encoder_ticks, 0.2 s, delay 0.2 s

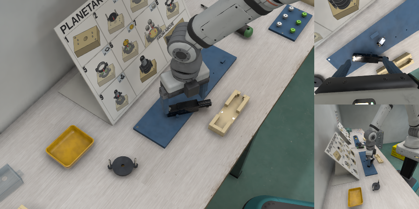R joints 14 34 111 -5 38 45, 533 -132 55, -5 -4 -100, -82 -57 7, 96. Torso joints 480. Base. Camera 529 542 955, 6 -58 -81, -99 -15 3
2209,2440,3307,1990,2475,2561,96,480,0,0,2048

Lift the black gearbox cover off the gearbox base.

2214,2434,3317,1996,2463,2359,56,480,0,0,2048
